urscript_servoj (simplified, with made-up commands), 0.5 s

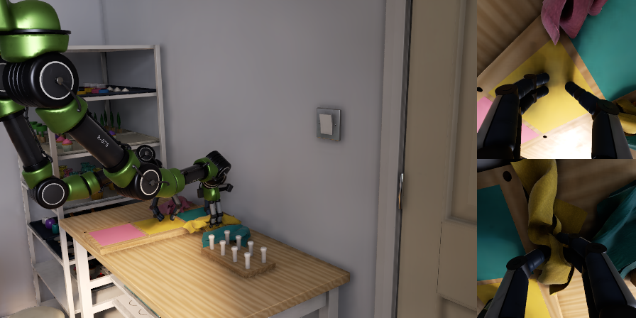R joints -17 36 56 37 -73 109, 672 25 811, 6 0 -100, -14 -99 -1, 0, tips 0 -6 144, 12 8 147, -12 5 147. L joints 1 10 97 -151 78 -45, 570 180 815, 0 -1 -100, 71 -71 1, 24, tips 0 22 145, 12 -19 146, -12 -19 146. Torso joints 600. Base. Camera -205 -1303 1383, 59 78 -21, 80 -60 -3
right: servoj([-0.2977, 0.6279, 0.9718, 0.6381, -1.2684, 1.8981])
right: rq_move(255)
right: set_thumb([0.000, -0.006, 0.144])
right: set_index([0.012, 0.008, 0.147])
right: set_middle([-0.012, 0.005, 0.147])
left: servoj([0.0204, 0.1686, 1.6847, -2.6432, 1.3527, -0.7892])
left: rq_move(206)
left: set_thumb([0.000, 0.022, 0.145])
left: set_index([0.012, -0.019, 0.146])
left: set_middle([-0.012, -0.019, 0.146])
set_torso([0.600])
set_base([0.000, 0.000, 0.0000])

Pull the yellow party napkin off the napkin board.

right: servoj([-0.2739, 0.6385, 0.9515, 0.6464, -1.2728, 1.8711])
right: set_thumb([0.000, 0.026, 0.123])
right: set_index([0.012, -0.019, 0.131])
right: set_middle([-0.012, -0.019, 0.132])
left: servoj([0.0193, 0.1676, 1.6623, -2.6442, 1.3362, -0.7985])
left: rq_move(188)
left: set_thumb([0.000, 0.027, 0.147])
left: set_index([0.012, -0.024, 0.148])
left: set_middle([-0.012, -0.022, 0.148])
